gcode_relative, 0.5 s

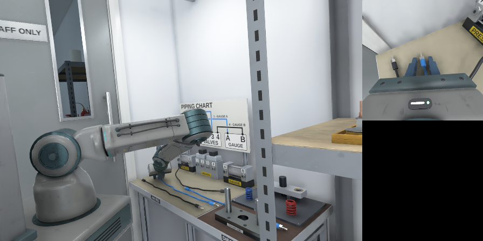R 653 4 15, 64 43 -63, 55 -83 0, 29. Base. Camera -398 -489 389, 95 31 -8, 30 -95 -8

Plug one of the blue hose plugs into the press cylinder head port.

G91 G1 X0.0 Y0.0 Z0.0 A0.1 B0.3 C0.1 S24.0
